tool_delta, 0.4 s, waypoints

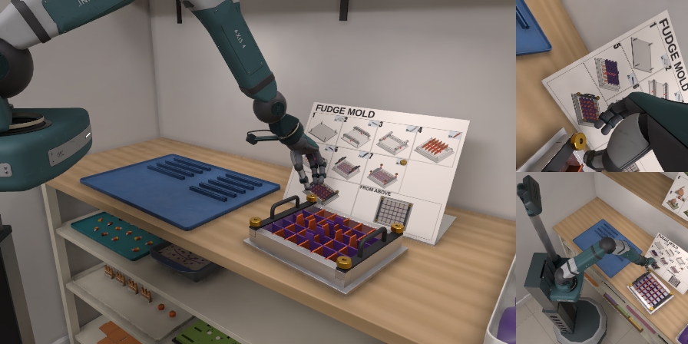R 138 358 965, 25 95 -21, 62 0 78, 36, tips 15 22 124, 23 72 126, 6 72 125. Base. Camera 1309, 0 33 95, 100 0 0

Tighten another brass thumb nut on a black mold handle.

R504500514502506507499t500501500i500499500 B500500500
